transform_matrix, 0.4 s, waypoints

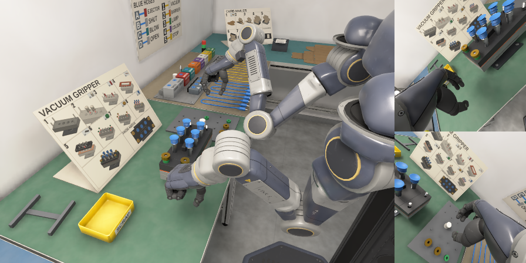R 490 -248 993, 1 0 -100, 98 21 1, 32, tips 15 23 124, 24 70 125, 7 70 126, -10 40 66, -21 39 60. L 396 197 912, 0 0 -100, -99 16 0, 35, tips 15 -22 124, 24 -72 126, 6 -72 125, -10 -41 66, -21 -39 59. Base. Camera 210 572 1411, 32 -75 -57, -92 -40 0
right matrix: -0.205 0.979 0.006 0.490 0.979 0.205 0.000 -0.248 -0.001 0.006 -1.000 0.993; gripper: 0.032; thumb: 0.015 0.023 0.124; index: 0.024 0.070 0.125; middle: 0.007 0.070 0.126; ring: -0.010 0.040 0.066; little: -0.021 0.039 0.060
left matrix: -0.165 -0.986 -0.004 0.396 -0.986 0.165 0.000 0.197 0.001 0.004 -1.000 0.912; gripper: 0.035; thumb: 0.015 -0.022 0.124; index: 0.024 -0.072 0.126; middle: 0.006 -0.072 0.125; ring: -0.010 -0.041 0.066; little: -0.021 -0.039 0.059
base: 0.000 0.000 0.000

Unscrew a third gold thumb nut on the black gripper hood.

right matrix: -0.205 0.979 0.005 0.490 0.979 0.206 0.000 -0.248 -0.001 0.005 -1.000 0.993; thumb: 0.015 0.024 0.124; middle: 0.007 0.071 0.126; ring: -0.010 0.040 0.065
left matrix: -0.383 -0.924 -0.003 0.446 -0.924 0.383 0.002 0.119 -0.001 0.004 -1.000 0.980; thumb: 0.015 -0.022 0.125; index: 0.024 -0.071 0.125
